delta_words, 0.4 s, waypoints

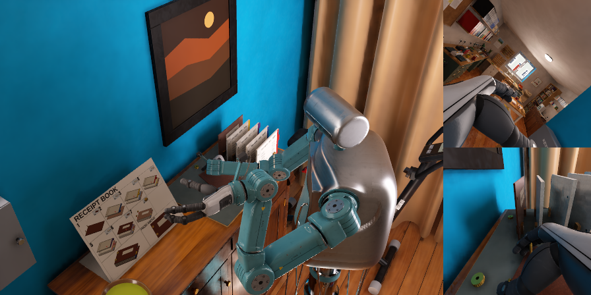R -102 1302 1637, -51 71 48, 70 2 71, 59, tips 15 9 124, 21 79 125, 4 88 125. L -134 728 793, -97 0 24, 24 0 97, 96, tips 15 12 123, 21 -106 124, 4 -106 125. Base. Camera 1339, -2 59 81, 100 3 0

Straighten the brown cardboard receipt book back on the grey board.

R right 31 near 11 cw 25 close 13t500503500i500502500m500496500 B500500500
